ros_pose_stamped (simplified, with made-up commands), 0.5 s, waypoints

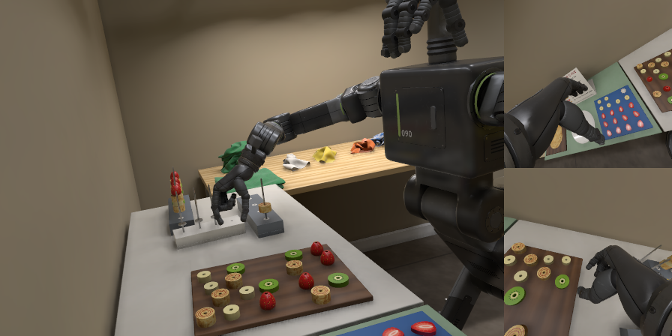R 519 -169 127, 14 35 -93, 92 -38 0, 26, tips 15 18 124, 15 75 126, 6 44 74, -10 40 66, -21 39 59. L 362 328 484, 0 0 -100, -100 1 0, 96, tips 15 12 123, 21 -106 124, 4 -106 125, -13 -107 122, -28 -104 102. Base. Camera 785 761 480, -33 -91 -23, -92 37 -13
right_pose: {position: {x: 0.5193, y: -0.1695, z: 0.1271}, orientation: {x: -0.817, y: -0.544, z: -0.159, w: 0.108}}
right_gripper: {position: 0.0261}
right_thumb: {thumb_x: 0.0147, thumb_y: 0.0182, thumb_z: 0.1242}
right_index: {index_x: 0.0154, index_y: 0.0749, index_z: 0.1255}
right_middle: {middle_x: 0.0057, middle_y: 0.0436, middle_z: 0.0737}
right_ring: {ring_x: -0.0097, ring_y: 0.0404, ring_z: 0.0656}
right_little: {little_x: -0.0212, little_y: 0.0392, little_z: 0.0593}
left_pose: {position: {x: 0.3624, y: 0.3280, z: 0.4840}, orientation: {x: -0.705, y: 0.709, z: 0.001, w: 0.001}}
left_gripper: {position: 0.0960}
left_thumb: {thumb_x: 0.0150, thumb_y: 0.0120, thumb_z: 0.1231}
left_index: {index_x: 0.0211, index_y: -0.1057, index_z: 0.1242}
left_middle: {middle_x: 0.0040, middle_y: -0.1062, middle_z: 0.1253}
left_ring: {ring_x: -0.0125, ring_y: -0.1069, ring_z: 0.1215}
left_little: {little_x: -0.0281, little_y: -0.1044, little_z: 0.1022}
base: {forward: 0.0000, left: 0.0000, turn_left: 0.000}

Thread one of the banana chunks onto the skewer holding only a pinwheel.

right_pose: {position: {x: 0.6227, y: -0.1214, z: 0.0693}, orientation: {x: -0.870, y: -0.455, z: -0.170, w: 0.089}}
right_gripper: {position: 0.0259}
right_thumb: {thumb_x: 0.0149, thumb_y: 0.0181, thumb_z: 0.1242}
right_index: {index_x: 0.0153, index_y: 0.0749, index_z: 0.1255}
right_middle: {middle_x: 0.0057, middle_y: 0.0437, middle_z: 0.0737}
right_ring: {ring_x: -0.0097, ring_y: 0.0405, ring_z: 0.0658}
right_little: {little_x: -0.0214, little_y: 0.0396, little_z: 0.0592}
left_pose: {position: {x: 0.3627, y: 0.3288, z: 0.4837}, orientation: {x: -0.705, y: 0.709, z: 0.001, w: 0.001}}
base: {forward: 0.0001, left: 0.0002, turn_left: 0.000}
